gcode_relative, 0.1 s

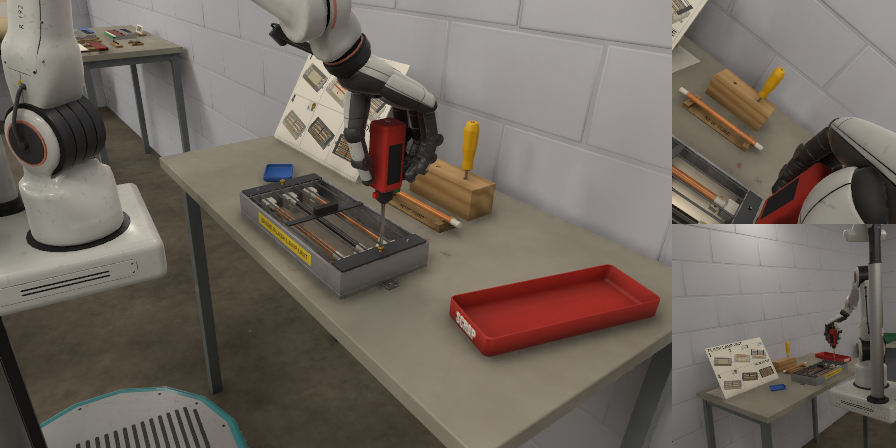R 506 -294 192, 2 -1 -100, 99 12 2, 36, tips 22 39 176, 30 96 178, 6 96 177, -18 91 173, -39 93 155. Base. Camera 78 -965 506, 41 79 -46, 89 -46 0

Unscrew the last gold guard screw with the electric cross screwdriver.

G91 G1 X1.4 Y1.1 Z6.7 A0.0 B0.0 C0.0 S20.6
